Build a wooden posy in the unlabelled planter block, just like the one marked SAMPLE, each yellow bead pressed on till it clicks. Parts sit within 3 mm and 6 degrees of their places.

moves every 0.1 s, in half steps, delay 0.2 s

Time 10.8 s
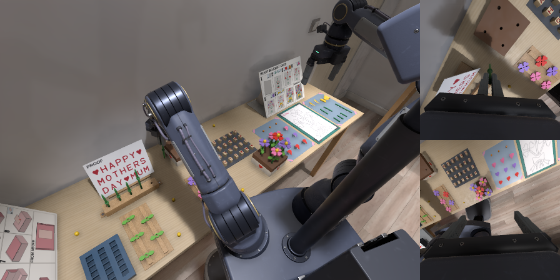C546 R606601428500600500595500530110e640556359 L457682419500600499593500464007e482581359

L545486601
L545490596
L543494589
L533504571
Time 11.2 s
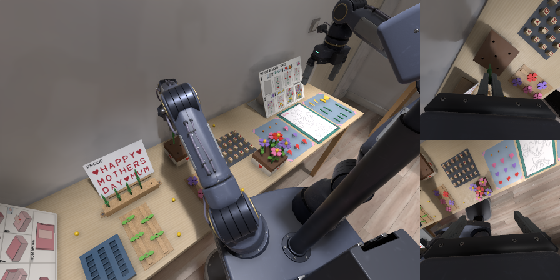C546 R606601428500600500595500531110e640556358 L466679440500600499593500464007e487590372

L518516539
L506520515
L500514503
L500506500
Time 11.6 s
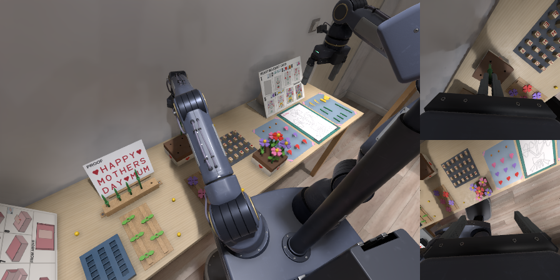C546 R607601429500600500595500530110e640556358 L473680455500600499593500464007e492601382

L500500497
hold
hold
hold
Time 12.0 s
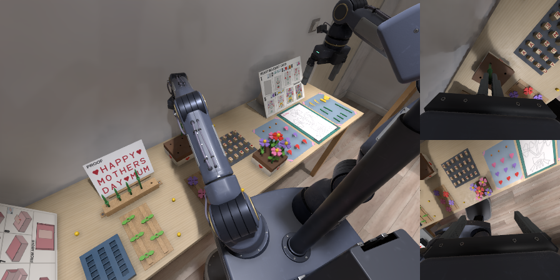C546 R606601428500600500595500531110e640556358 L473683456500600499593500464007e492603383

hold
hold
L500498497
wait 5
L500502497
L501506496
L502508494
L502508494
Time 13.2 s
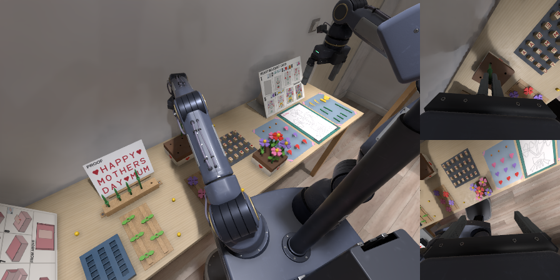C546 R606601428500600500595500530110e640556358 L473683456500600499593500464007e492602383

L502508494
L501510496
L501510498
L501510498
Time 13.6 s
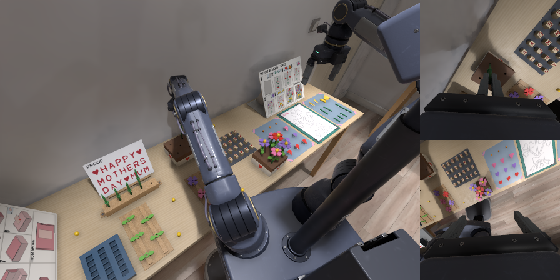C546 R606601428500600500595500530110e640556358 L473685455500600499593500464007e492602383

L501510498
L500510497
L500510497
L500510497
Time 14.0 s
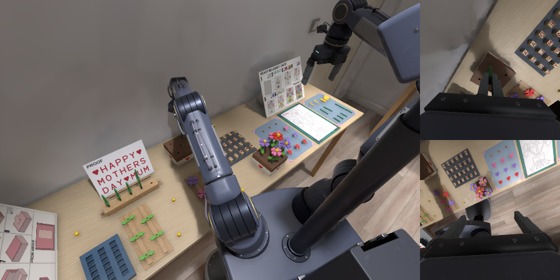C546 R606601428500600500595500530110e640556358 L473687455500600499593500464007e492603383

L502510497
L502510497
L501510498
L500510497
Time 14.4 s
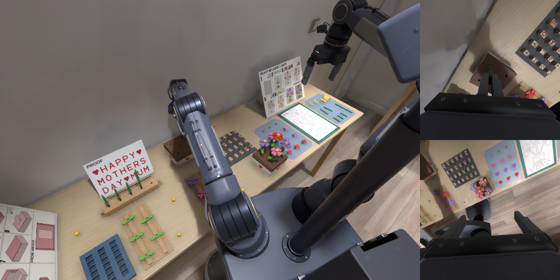C546 R606601428500600500595500530110e640556358 L473690455500600499593500464007e492604383

L500510497
L500510497
L501510498
L501510498
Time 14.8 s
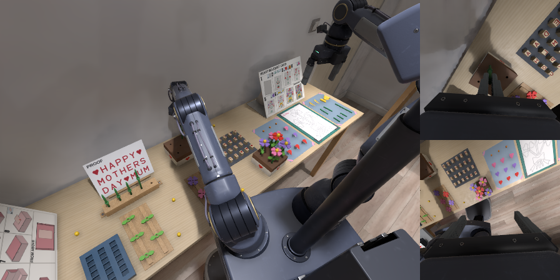C546 R606601428500600500595500530110e640556358 L473692455500600499593500464007e492605384

L501506498
L500504497
hold
hold
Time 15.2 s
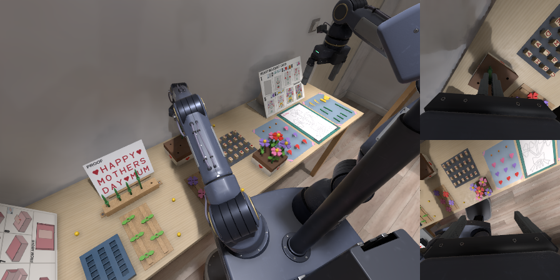C546 R606601428500600500595500530110e640556358 L473694455500600499593500464007e492607384

hold
L500498497500498500517
hold
hold
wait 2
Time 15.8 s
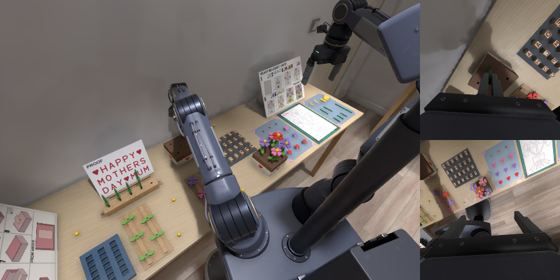C546 R606601428500600500595500530110e640556358 L473694455500600499593500464012e491607384

hold
L501496498
L501476498
L498454493
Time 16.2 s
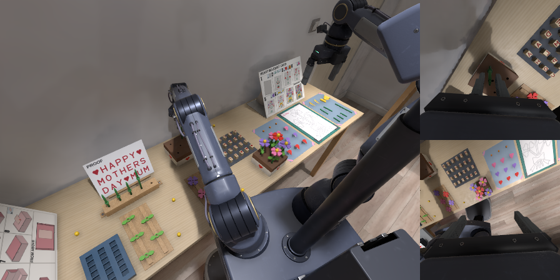C546 R606601428500600500595500530110e640556358 L473694455500600499593500464024e491607384

L483444469
L465448440
L451464416
L442476405
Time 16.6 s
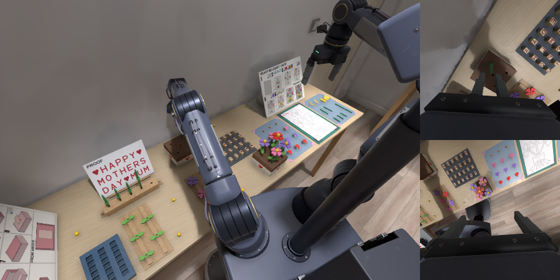C546 R607601429500600500595500530110e640556358 L471686451500600500593500465024e491601381

L439484399
L442484402
L444486403
L442486399
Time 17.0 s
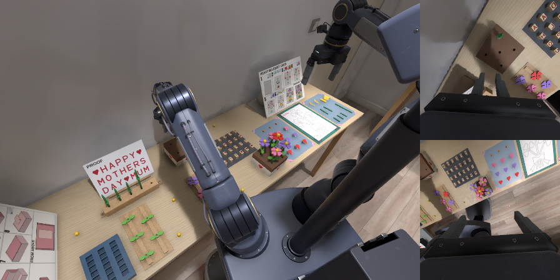C546 R606601428500600500595500530110e640556358 L461681435500600500593500464024e484588368

R501498498 L440486398
L442484402
L442484402500500500500
L442486402
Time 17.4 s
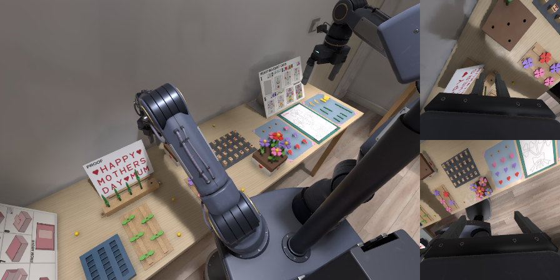C546 R606601428500600500595500530110e640556359 L447678412500600500593500464024e479580354

L442488402
L440492401
L440502401500500500500
L446518407
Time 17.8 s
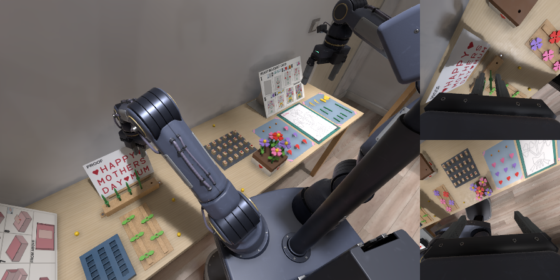C546 R606601428500600500595500530110e639556359 L436676395500600500593500464024e475575342

L456542423
L469562443
L483562469
L494546488
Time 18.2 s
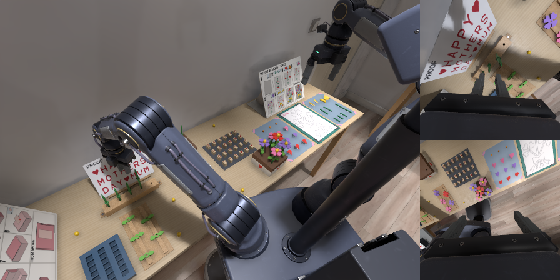C546 R606601428500600500595500530110e639556359 L424682375500600500593500464024e471575334

L502524497
L504510498
L501502498
hold
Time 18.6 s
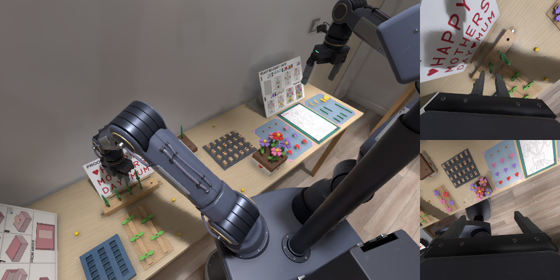C546 R606601429500600500595500530110e639556359 L422690373500600500593500464024e467579335

hold
L503498500
hold
hold
L503498500
hold
L503498500
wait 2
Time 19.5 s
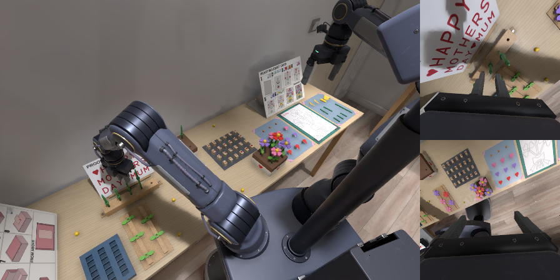C546 R606601428500600500595500530110e639556359 L423691373500600500593500464024e467579335

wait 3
L504512498
L506528499
L506538499500502500500
L503538500
L501534498
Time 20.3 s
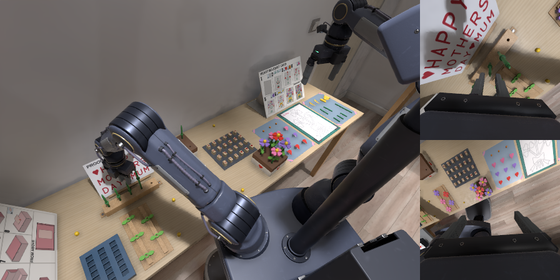C546 R606601428500600500595500530110e639556359 L423695373500600500593500464024e466581336

L501526498
L501516498
L501506498
L501500498
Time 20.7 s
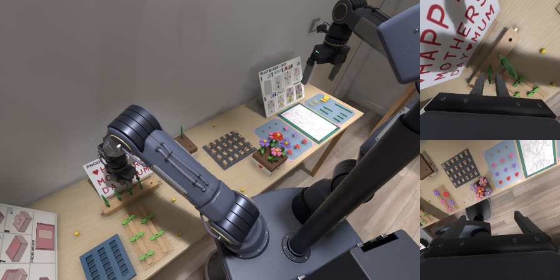C546 R606601428500600500595500530110e639556359 L423701373500600500593500463024e464584338

hold
hold
hold
L501498498500500500476
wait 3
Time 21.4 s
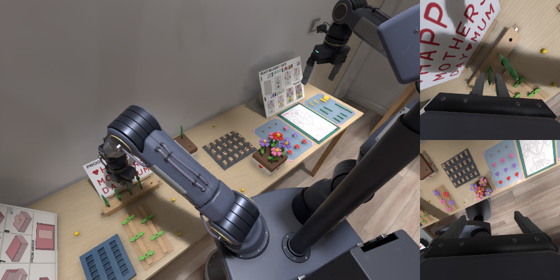C546 R606601428500600500595500530110e639556359 L423702373500600500593500463024e463585339

hold
hold
L501486498
L501464498
L503436500
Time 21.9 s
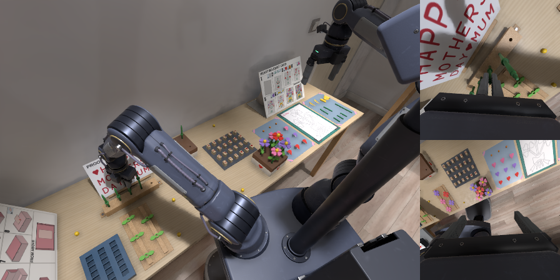C546 R606601428500600500595500530110e639556359 L423702373500600500593500464007e463585339

L503408500
L501392498
L501386498
L502388497
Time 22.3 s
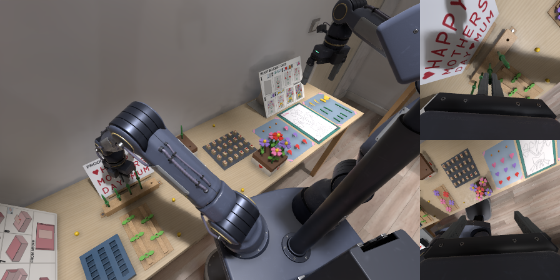C546 R606601428500600500595500530110e639556359 L423690373500600500593500463007e468579335

L503384500500498500500
L509392507500490500500
L523402523500480500500
L541430545500472500500
